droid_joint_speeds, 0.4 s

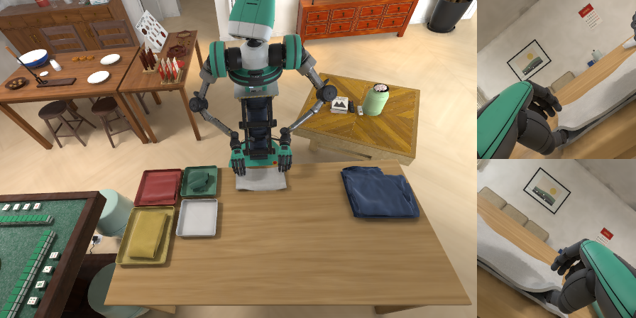R joints 18 35 -53 98 -57 -39 96, 539 -101 33, 69 10 -72, 71 10 69, 31, tips 15 24 124, 21 70 126, 4 70 125, -12 66 121, -28 68 110. L joints 35 44 -76 100 -53 -51 109, 529 112 31, 69 -10 -72, -71 10 -69, 30, tips 15 -25 124, 21 -70 125, 4 -69 125, -13 -69 122, -28 -70 109. Torso joints 289. Base. Camera 1278 -22 1108, -61 -8 -79, 0 100 -9

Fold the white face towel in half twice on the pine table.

[0.01, 0.00, 0.00, 0.00, 0.01, 0.00, -0.01, 0.69, -0.001, 0.003, 0.001, 0.000, -0.003, 0.000, 0.000, 0.000, 0.000, 0.000, 0.000, 0.000, -0.001, 0.006, -0.001, 0.01, 0.00, 0.01, 0.00, 0.01, 0.01, 0.00, 0.69, 0.000, -0.002, 0.001, 0.000, 0.003, 0.002, 0.000, 0.003, 0.001, 0.000, 0.000, 0.000, 0.000, -0.003, -0.001, 0.000, 0.000, 0.000, 0.000]
